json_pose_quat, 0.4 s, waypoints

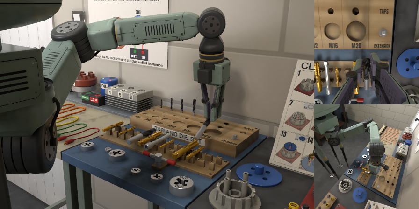R 724 -111 124, 11 0 -99, 1 -100 0, 13. Base. Camera -40 -521 416, 75 59 -30, 62 -78 1
{"arm": {"position": [0.724, -0.111, 0.124], "rotation": [0.000, -0.998, -0.004, -0.056], "gripper": 0.013}, "base": [0.000, 0.000, 0.000]}

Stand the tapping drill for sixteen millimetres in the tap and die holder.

{"arm": {"position": [0.813, -0.041, 0.154], "rotation": [0.001, -0.959, -0.005, -0.283], "gripper": 0.000}}
